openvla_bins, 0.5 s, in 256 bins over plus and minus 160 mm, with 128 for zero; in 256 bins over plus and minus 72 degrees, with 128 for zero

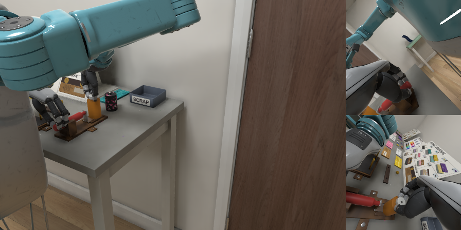R -262 -65 987, -2 90 44, -57 -37 73, 19, tips 16 30 124, 24 62 125, 7 64 125. L -340 29 889, 33 91 25, -81 13 57, 16, tips 15 -33 123, 23 -64 125, 6 -64 124. Base. Camera 1277, 1 -89 -45

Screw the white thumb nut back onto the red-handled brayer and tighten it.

128 128 128 127 207 168 9 128 125 129 128 129 129 128 130 129 128 128 128 128 128 128 4 128 128 128 128 128 128 128 128 128 128 128 128
